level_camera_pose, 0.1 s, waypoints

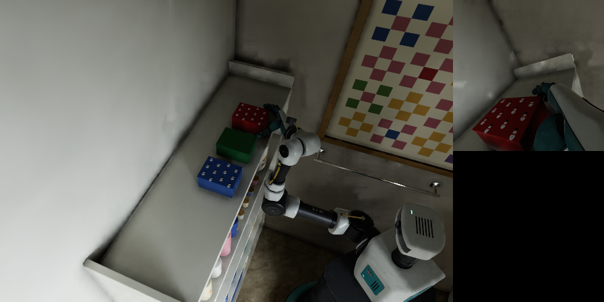R 138 817 865, -84 43 35, 30 -17 94, 96, tips 15 -24 116, 21 118 117, 4 118 118, -13 119 114, -28 115 94. Camera 2274, 1 75 66, 100 -1 0
R534704466416543535530483594096t500500500i500500500m500500500r500500500l500500500

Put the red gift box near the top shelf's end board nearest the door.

R533705466416542535530483594096m500499500
